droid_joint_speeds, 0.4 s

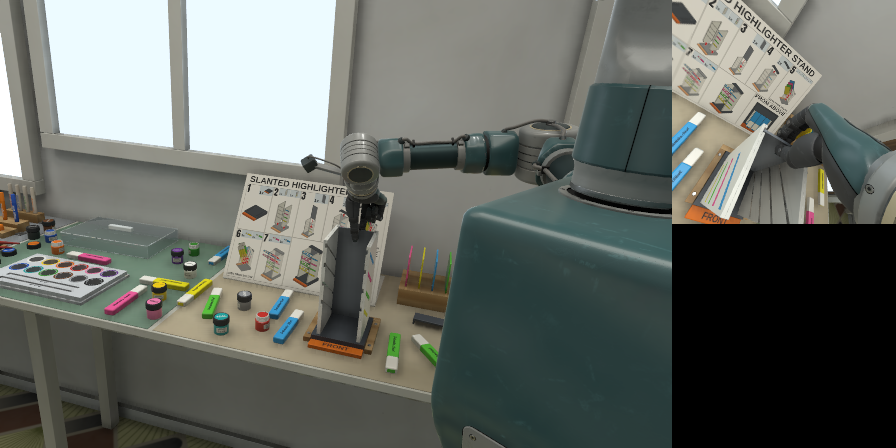R joints 105 59 -109 103 55 -93 106, 568 -352 223, 5 -7 -100, 47 -88 9, 0, tips 15 40 124, 23 53 125, 6 54 125, -10 43 56, -22 42 51. Torso joints 707. Base. Camera 0 347 542, 63 -71 -32, -72 -69 8

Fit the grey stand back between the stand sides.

[0.00, 0.00, 0.00, 0.00, 0.00, 0.00, 0.00, 0.94, -0.003, -0.030, 0.006, 0.002, 0.021, 0.004, 0.001, 0.021, 0.004, 0.000, 0.000, 0.000, 0.000, 0.000, 0.000, 0.000, 0.000, 0.000, 0.000]
